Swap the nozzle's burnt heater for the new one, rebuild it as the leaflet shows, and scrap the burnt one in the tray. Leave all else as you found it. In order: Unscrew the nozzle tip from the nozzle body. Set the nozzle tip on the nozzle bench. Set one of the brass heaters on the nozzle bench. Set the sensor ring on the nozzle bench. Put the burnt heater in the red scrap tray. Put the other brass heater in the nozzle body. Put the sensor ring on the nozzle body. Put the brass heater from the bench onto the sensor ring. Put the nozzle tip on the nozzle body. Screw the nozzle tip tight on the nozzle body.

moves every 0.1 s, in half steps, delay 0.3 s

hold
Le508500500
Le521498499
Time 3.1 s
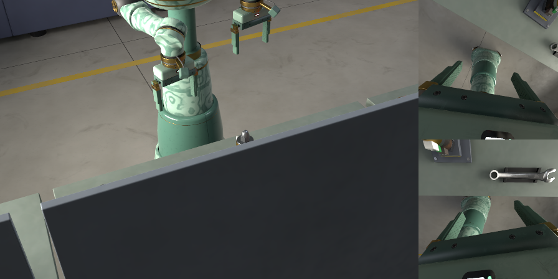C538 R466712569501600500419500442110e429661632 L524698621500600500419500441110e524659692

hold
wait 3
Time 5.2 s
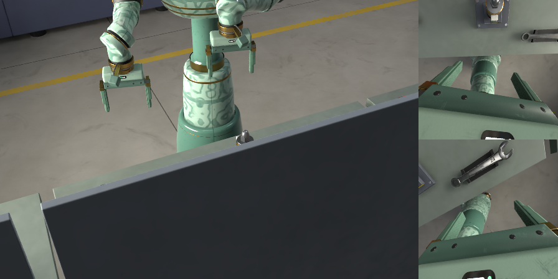C538 R426713564500600499400500494110e429661637 L503698578500600500400500493110e543658636

R499498502 L499498502 B528511426
B526510431
B524510437
B521509444
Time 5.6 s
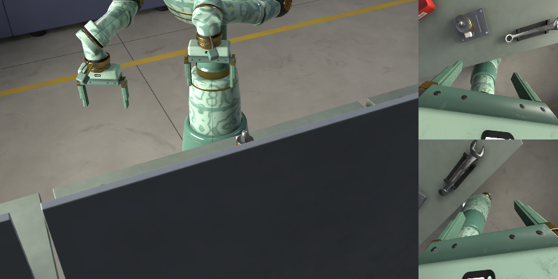C538 R412713568500600499401500514110e429661639 L490698566500600500401500514110e541658617

B518508452
B514506461
B511505471
B507503480
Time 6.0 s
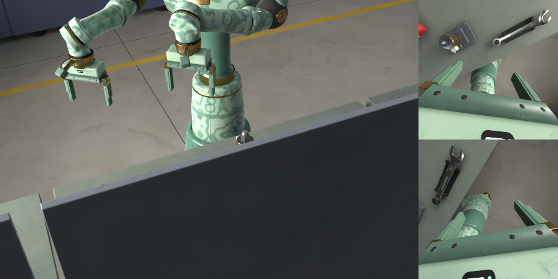C538 R400712574500600499405500532110e430662641 L477698558500600500405500531110e536658599

B504502490
hold
hold
L524508496500542500460
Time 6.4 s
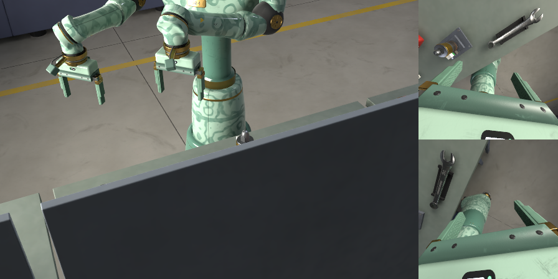C538 R396712577500600499408500539110e430662642 L471698555500600500408500538110e532658590

L544516491500582500460
L557520488500602500460
L557520488500602500466
L556520490500602500500
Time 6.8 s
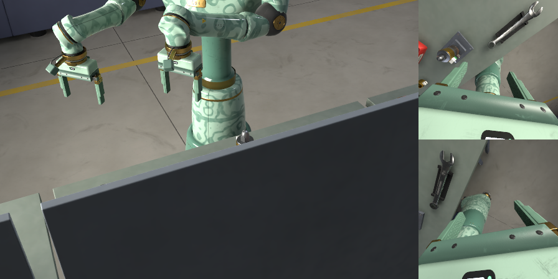C538 R396712578500600499408500539110e430661641 L474699555501600500417500555074e534659588

L554520489502604501500
L554520489502604501500
L556520490500602500500
L556520490500602500500
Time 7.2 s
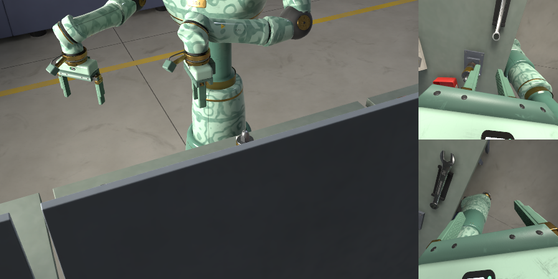C538 R396712577500600499408500539110e430662641 L485703552500600499476501597036e550657579

L556520490500602500500
L554520489500604500500e553478487
L554520489500604500500e552478491
L554520489500602500500e551476488
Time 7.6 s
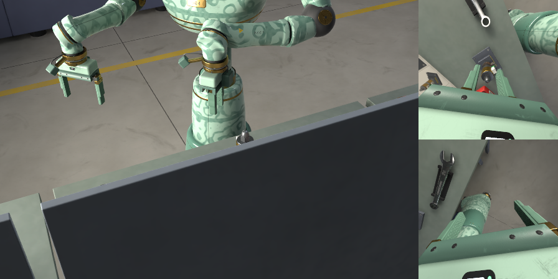C538 R396712577500600499408500539110e430662641 L497707550500600500548500588036e564653573

L554520489500600500500e549474488
L548524490500588500500e537478493
L537526491500570500500
L524520496500544500500
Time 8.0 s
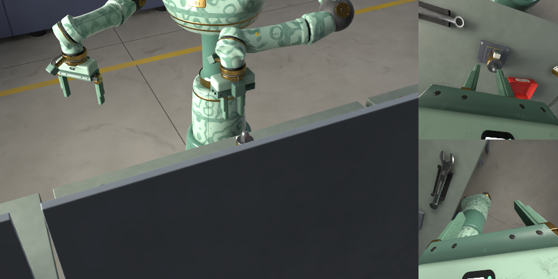C538 R396712577500600499408500539110e430662641 L508712547500600500595500532036e575648570

L513512499500524500500
L506504500500510500500
L502500499500504500500
hold
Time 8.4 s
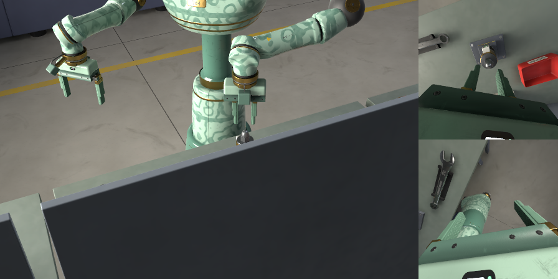C538 R396712577500600499408500539110e430661641 L515717546500600500599500487036e581644569

hold
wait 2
L499534502500498500500
L500564500
L502568501500498500500
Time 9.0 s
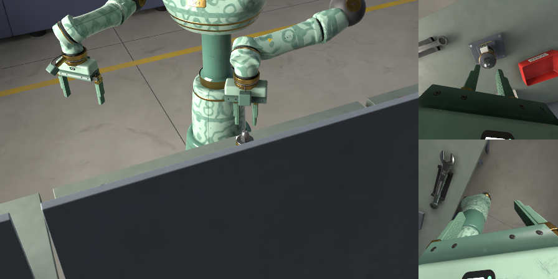C538 R396712577500600499408500539110e430661641 L516717545500600500599500486036e582644569

L499550502
L499528502
hold
L502500501
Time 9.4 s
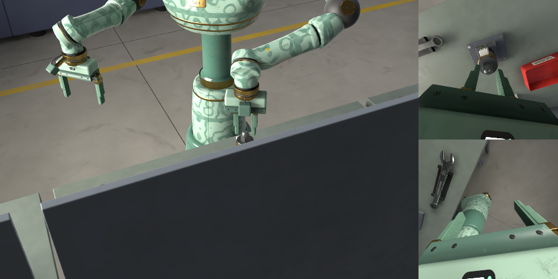C538 R396712577500600499408500539110e430661641 L516727545500600501599500487036e578647571

L502500501498500499476
hold
L502500499500500500500
hold
